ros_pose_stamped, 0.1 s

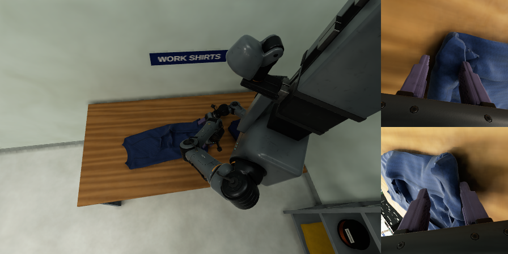R 317 -243 48, 54 46 -71, -53 -46 -71, 46. L 205 -99 47, 13 11 -99, 75 64 17, 46. Base. Camera 199 412 1271, 13 -43 -89, -89 -44 8
right_pose: {position: {x: 0.3167, y: -0.2428, z: 0.0482}, orientation: {x: -0.839, y: 0.386, z: -0.161, w: 0.348}}
right_gripper: {position: 0.0460}
left_pose: {position: {x: 0.2055, y: -0.0987, z: 0.0465}, orientation: {x: 0.415, y: 0.906, z: 0.078, w: 0.038}}
left_gripper: {position: 0.0460}
base: {forward: 0.0000, left: 0.0000, turn_left: 0.000}

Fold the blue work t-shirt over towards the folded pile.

right_pose: {position: {x: 0.3168, y: -0.2427, z: 0.0483}, orientation: {x: -0.839, y: 0.386, z: -0.161, w: 0.348}}
right_gripper: {position: 0.0540}
left_pose: {position: {x: 0.2054, y: -0.0988, z: 0.0467}, orientation: {x: 0.415, y: 0.906, z: 0.078, w: 0.038}}
left_gripper: {position: 0.0530}
base: {forward: 0.0001, left: 0.0001, turn_left: 0.000}
